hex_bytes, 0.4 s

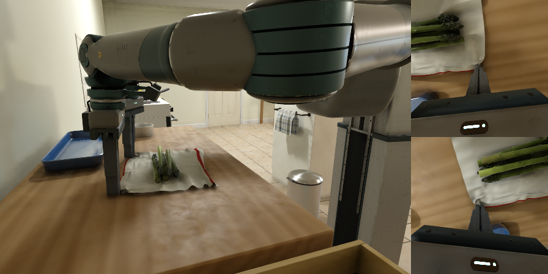R -232 221 697, -5 100 -1, -15 -2 -99, 2. L -194 221 464, -5 100 -1, 23 0 -97, 2. Base. Camera 235, 0 24 97, 100 2 0

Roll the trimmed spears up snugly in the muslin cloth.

80D8057957E37F5779FA280E7F87B0800800800FA3800800800
